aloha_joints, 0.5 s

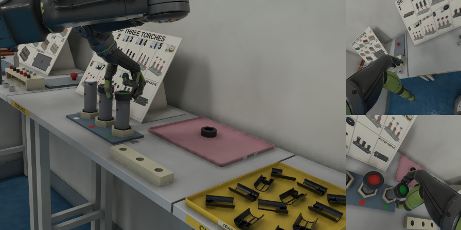R joints 116 63 -125 140 55 -87 112, 381 -274 124, -1 1 -100, 84 -55 -1, 56, tips 15 11 125, 24 82 125, 7 82 125, -10 41 62, -22 40 56. L joints 87 67 -77 140 62 -86 72, 390 216 182, 0 -1 -100, -100 0 0, 96, tips 15 12 123, 21 -106 124, 4 -106 125, -13 -107 122, -28 -104 102. Torso joints 382. Base. Camera -523 -882 422, 85 42 -31, 46 -88 7
[1.512, 1.174, -1.342, 2.444, 1.074, -1.493, 1.260, 1.00, 0.015, 0.012, 0.123, 0.021, -0.106, 0.124, 0.004, -0.106, 0.125, -0.013, -0.107, 0.122, -0.028, -0.104, 0.102, 2.033, 1.105, -2.176, 2.442, 0.954, -1.513, 1.958, 0.58, 0.015, 0.011, 0.125, 0.024, 0.082, 0.125, 0.007, 0.082, 0.125, -0.010, 0.041, 0.062, -0.022, 0.040, 0.056, 0.382, 0.000, 0.000, 0.000]

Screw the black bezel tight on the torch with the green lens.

[1.511, 1.173, -1.343, 2.442, 1.073, -1.493, 1.260, 1.00, 0.015, 0.012, 0.123, 0.021, -0.106, 0.124, 0.004, -0.106, 0.125, -0.013, -0.107, 0.122, -0.028, -0.104, 0.102, 2.082, 1.477, -2.184, 2.367, 1.126, -0.938, 0.706, 0.58, 0.015, 0.011, 0.125, 0.024, 0.082, 0.125, 0.007, 0.083, 0.125, -0.010, 0.041, 0.066, -0.022, 0.040, 0.058, 0.383, 0.000, 0.000, 0.000]
